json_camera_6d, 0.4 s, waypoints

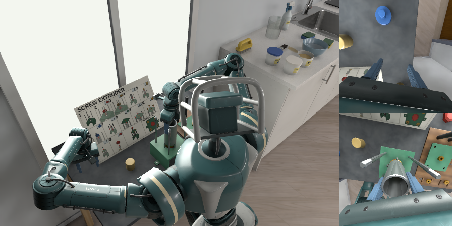R 4 64 1247, -2 73 68, 46 -60 66, 57. L -359 239 1211, -3 73 68, -90 27 -33, 66. Base. Camera 1090, 2 -73 -68
{"right": {"position": [0.004, 0.064, 1.247], "rotation": [-0.887, -0.330, 0.324, 0.462, -0.596, 0.657], "gripper": 0.057}, "left": {"position": [-0.359, 0.239, 1.211], "rotation": [0.426, 0.628, -0.651, -0.904, 0.274, -0.328], "gripper": 0.066}, "base": [0.000, 0.000, 0.000]}

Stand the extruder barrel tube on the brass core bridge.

{"right": {"position": [0.004, 0.064, 1.248], "rotation": [-0.887, -0.330, 0.324, 0.462, -0.595, 0.657], "gripper": 0.070}, "left": {"position": [-0.359, 0.239, 1.212], "rotation": [0.426, 0.627, -0.652, -0.904, 0.274, -0.328], "gripper": 0.066}, "base": [0.000, 0.000, 0.000]}
